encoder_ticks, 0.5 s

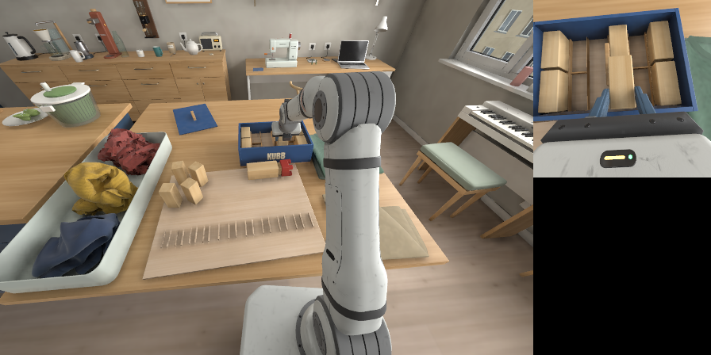R joints -10 30 93 -4 22 4, 739 117 972, 56 8 -83, 15 -99 1, 44. Torso joints 432. Base. Head 3 46. Camera 5 154 1465, 70 3 -72, 5 -100 0
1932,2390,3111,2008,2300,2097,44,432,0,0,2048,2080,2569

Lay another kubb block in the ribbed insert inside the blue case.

1928,2418,3141,1989,2242,2119,34,433,0,0,2048,2079,2569
